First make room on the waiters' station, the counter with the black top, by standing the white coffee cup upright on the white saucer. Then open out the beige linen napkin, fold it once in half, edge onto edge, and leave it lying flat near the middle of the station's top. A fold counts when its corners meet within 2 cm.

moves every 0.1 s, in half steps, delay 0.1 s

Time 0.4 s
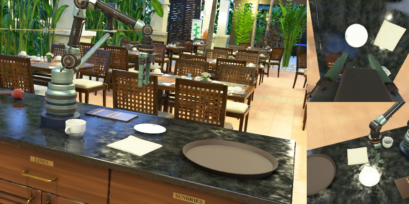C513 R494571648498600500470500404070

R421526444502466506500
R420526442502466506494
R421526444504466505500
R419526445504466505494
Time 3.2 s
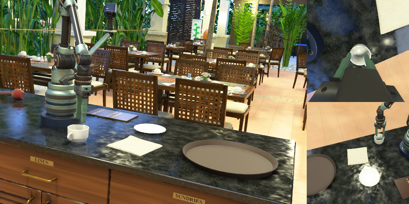C513 R437602600498600503554504416043

R511500465
R515500457497500499500
R515500457497500499500
R512500462497500499500
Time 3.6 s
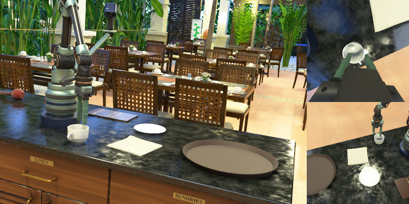C513 R440602593499600502554502416043

R510500472497500499500
R506500484
hold
hold
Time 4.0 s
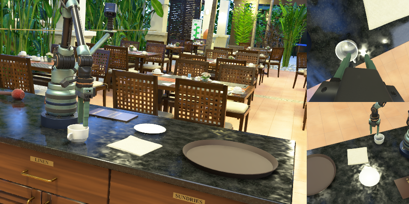C513 R442602588500600501554501416043

hold
R500516500
R498532501500500500497
R499540503
R501542502
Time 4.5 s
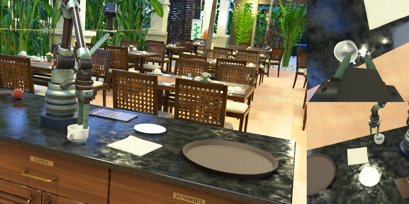C513 R441606588500600501554501416043

R500536500
R498526501
R498514501
hold
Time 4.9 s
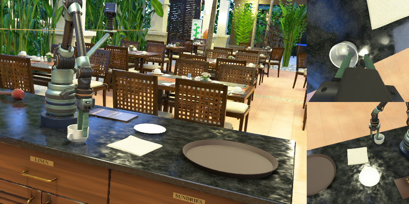C513 R441614588500600501554501416040

hold
R500500500500500500460
hold
hold
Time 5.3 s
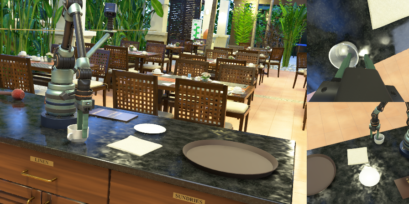C513 R441614588500600501554501416035

hold
hold
hold
R507472501
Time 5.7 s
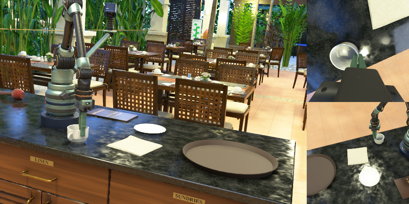C513 R441614588499600501554501416003

R515442509
R534432525
R554440541
R570462553
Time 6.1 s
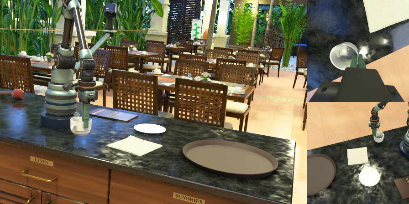C513 R445604591500600500554500416003

R579486560
R583498563
R584500562
R585502564
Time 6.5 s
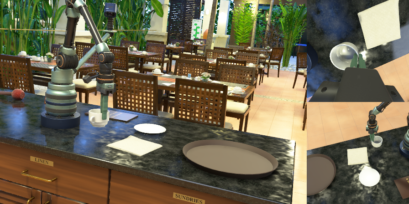C513 R464599605499600500554501416003

R585502564
R584500562
R583500563
R583502563
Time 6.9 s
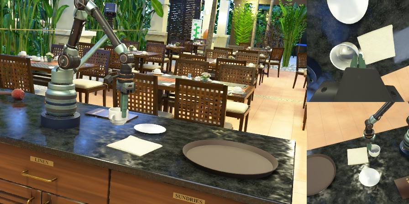C513 R482599618499600500554501416003

R584502562
R585500564
R583504563
R572522554
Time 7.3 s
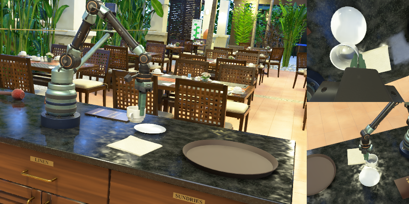C513 R500599632499600500554501416003

R559540543
R538546528
R519542514
R509526505
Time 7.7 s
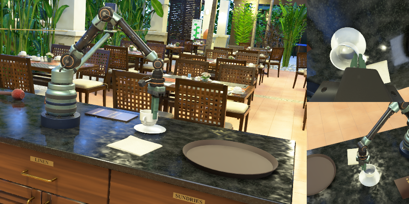C513 R511607640499600500555501416003

hold
hold
hold
R500502500
R502504504
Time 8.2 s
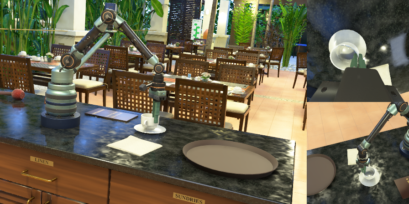C513 R511609640499600500554500416003

R505506507
R507508506
R504508505
R502508504
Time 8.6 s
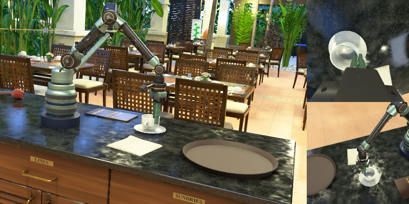C513 R512611641499600500554501416003

R503508501
R503510501
R500498500
hold
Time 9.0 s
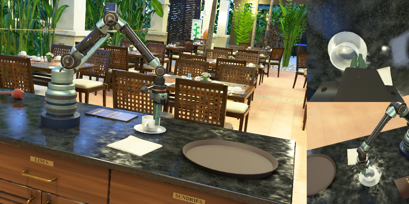C513 R513612642498600500555501416003

hold
hold
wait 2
R500500500500500500532
hold
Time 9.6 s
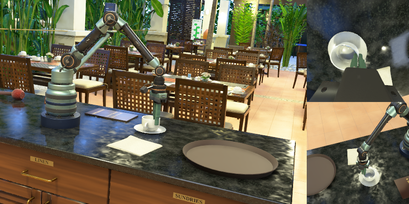C513 R513612642499600500554500416003

hold
hold
hold
hold
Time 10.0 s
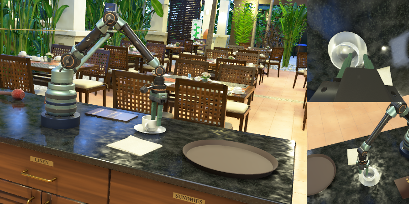C513 R513612642499600500554500416035

R502468499
R500438496500496500506
R492430480500486500500
R481438460501476502513
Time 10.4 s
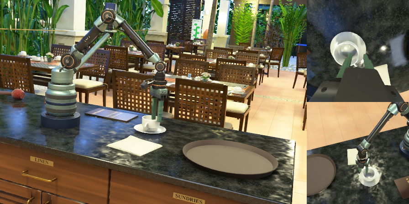C513 R513603641500600500557500418041

R478466446501470502500
R475496441500466500508
R473510440500464500500
R473512440500464500507
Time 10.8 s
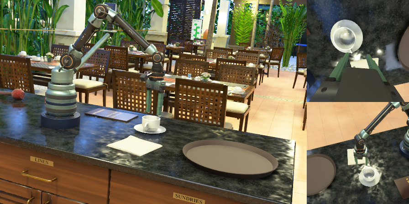C513 R507598629499600500575501433056

R475512439500464500500
R475510439500462500507
R473510440500462500500
R473512440500464500507
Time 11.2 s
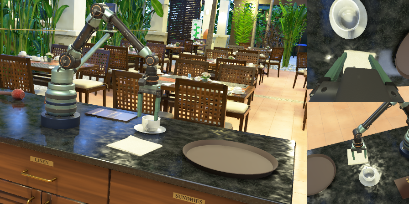C513 R501600616499600500590501457070

R475514439500464500500
R475520441500464500503
R477538445500468500500
R478556453500474500500
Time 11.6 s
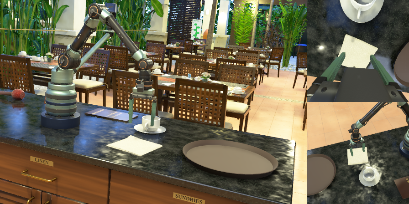C513 R496604603499600500598501483080

R484556468500482500500
R492544480499490498500
R496524491499496498500
hold
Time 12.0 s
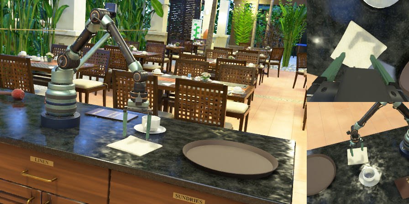C513 R493615596499600500600501494080

hold
hold
hold
R500500500
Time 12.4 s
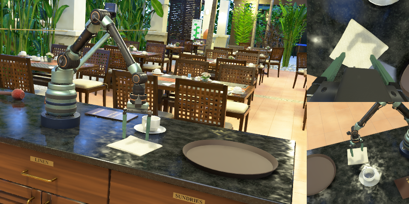C513 R493615596499600500600501495080

R500504500
R500508500
R501510502
R501510502
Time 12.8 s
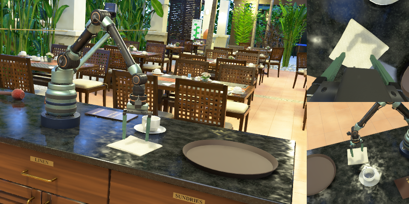C513 R493616596499600500600501495080

R501510502
R501510502
R501510502
R501510502
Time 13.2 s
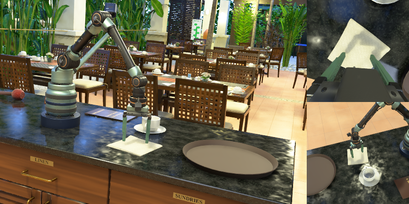C513 R493619597499600500600501495080

R500510500
R500510500
R500510500
R500510500
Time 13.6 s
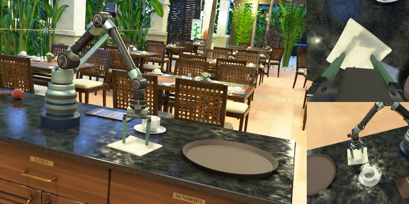C513 R493621597499600500600501495080

R500510500
R500510500
R500500500
hold
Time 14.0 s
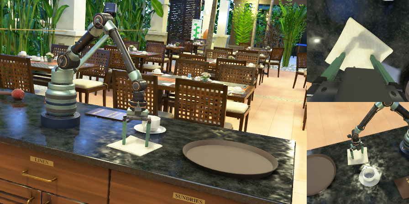C513 R493622597499600500600501495080

hold
hold
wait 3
R501500502500508500500
R502502504500518500500
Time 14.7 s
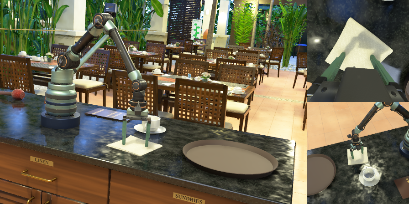C513 R493622597499600500600501494080

R502502504500528500500
R502502506500534500500
R502502506500536500500
R502502506500538500500
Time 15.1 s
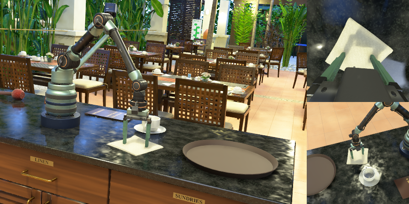C513 R493622598499600500596501472080

R502502506500538500500
R503502507500536500500
R502502506500536500500
R502502506500538500500
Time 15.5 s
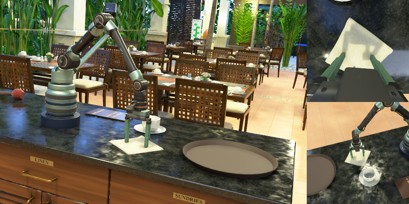C513 R494622599499600500586501450080

R502502506500538500500
R502502506500536500500
R502500504500536500500
R502502504500538500500
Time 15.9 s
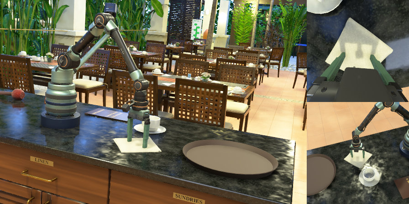C513 R495622600499600500567501425080

R502502504500538500500
R502502504500536500500
R499502503500536500500
R499502503500536500500
